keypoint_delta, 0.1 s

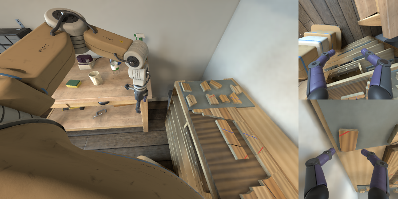R 776 527 -134, 4 98 21, -98 0 19, 68, tips 0 -43 146, 0 42 147. L -43 474 339, 0 100 0, 33 0 94, 68, tips 0 43 146, 0 -42 146. Base. Camera 604, 0 78 63, 100 0 0

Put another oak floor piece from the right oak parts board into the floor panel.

R501517498504500500495500502t500500500i500501500 L500500500499500496502500504t500500500i500500500 B500500500
